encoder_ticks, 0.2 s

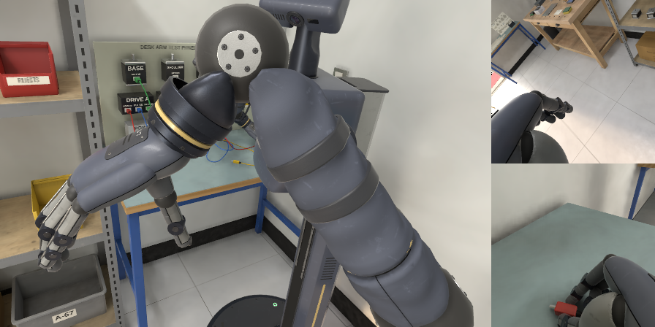R joints 136 91 137 54 -59 66 14, -86 -752 14, -46 -38 -80, -64 77 0, 3, tips 16 33 125, 16 58 126, 6 43 75, -10 40 66, -21 39 59. L joints 6 82 42 112 88 -102 17, 390 470 431, 0 0 -100, -100 0 0, 96, tips 15 12 123, 21 -106 124, 4 -106 125, -13 -107 122, -28 -104 102. Torso joints 744. Base. Camera 331 744 666, -19 -87 -46, -98 17 9
3594,3079,3608,2664,1377,2803,2202,3,16,33,125,16,58,126,6,43,75,-10,40,66,-21,39,59,2111,2985,2531,3318,3048,885,2241,96,15,12,123,21,-106,124,4,-106,125,-13,-107,122,-28,-104,102,744,0,0,2048

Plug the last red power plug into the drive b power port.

3596,3082,3609,2662,1374,2806,2201,0,16,47,120,18,45,121,6,43,72,-10,40,63,-20,39,56,2112,2985,2531,3319,3049,885,2242,96,15,12,123,21,-106,124,4,-106,125,-13,-107,122,-28,-104,102,744,0,0,2048
